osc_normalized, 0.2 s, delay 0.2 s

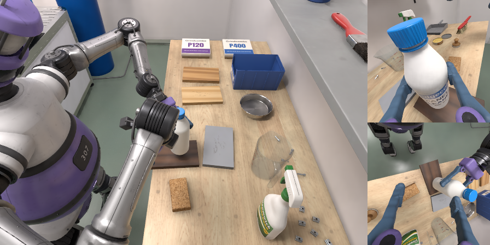R 454 -59 258, -9 39 -92, 47 83 31, 100. L 503 67 166, 60 -71 -36, -77 -64 0, 71. Camera 532 -440 779, -2 66 -75, 100 3 0

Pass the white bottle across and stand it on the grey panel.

[0.026, 0.025, -0.049, 0.131, 0.065, -0.161, -1.00, 0.074, 0.002, 0.050, 0.000, 0.000, 0.000, -0.11]
